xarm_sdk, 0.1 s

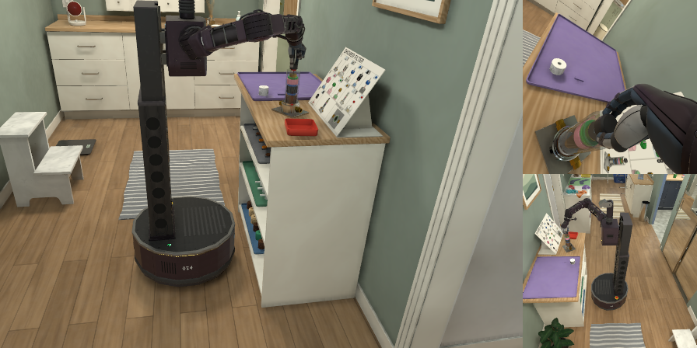R 482 -101 1070, 0 0 -100, 53 85 -1, 26, tips 11 20 104, 20 58 105, 5 60 106, -8 35 47, -18 35 43. Base. Camera -31 -1793 1463, 20 86 -46, 98 -21 5
arm.set_servo_cartesian([482.2, -101.3, 1069.8, -179.7, 0.0, 148.1])
arm.set_gripper_position(275)
arm.move_thumb(11.0, 20.1, 104.2)
arm.move_index(20.0, 57.5, 105.0)
arm.move_middle(5.2, 60.0, 105.7)
arm.move_ring(-8.3, 35.1, 47.5)
arm.move_little(-18.3, 35.0, 42.8)
base.move(0.0, 0.0, 0.0)

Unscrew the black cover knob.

arm.set_servo_cartesian([482.9, -102.4, 1069.4, -179.7, -0.1, 177.1])
arm.set_gripper_position(117)
arm.move_thumb(12.0, 31.1, 102.2)
arm.move_index(20.0, 54.5, 105.0)
arm.move_middle(5.2, 53.0, 103.7)
arm.move_ring(-8.3, 36.1, 48.5)
arm.move_little(-18.2, 34.6, 43.9)
base.move(-0.1, 0.1, 0.0)
